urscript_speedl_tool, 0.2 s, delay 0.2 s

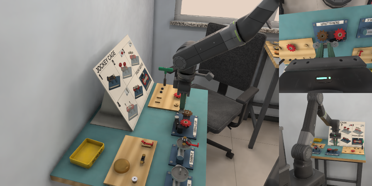R 183 541 782, 1 100 0, -26 0 -97, 13. Base. Camera 635, 0 53 85, 100 -1 0

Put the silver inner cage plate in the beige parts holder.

speedl(in_tool([-0.163, -0.171, 0.015, 0.00, 0.00, 0.00]), a=5)
rq_move(255)
set_base([0.000, 0.000, 0.00])
